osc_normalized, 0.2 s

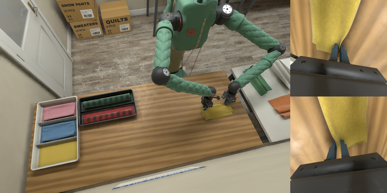R 718 -20 17, 32 0 -95, 95 -1 32, 14. L 721 186 19, 32 0 -95, -95 1 -32, 8. Base. Camera 1063 -653 1272, -42 10 -90, 23 97 1

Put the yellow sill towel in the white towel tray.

[0.009, 0.003, 0.000, -0.006, -0.024, 0.007, 0.87, 0.012, -0.004, 0.001, 0.000, -0.016, 0.000, 0.93, 0.000, 0.000, 0.000]
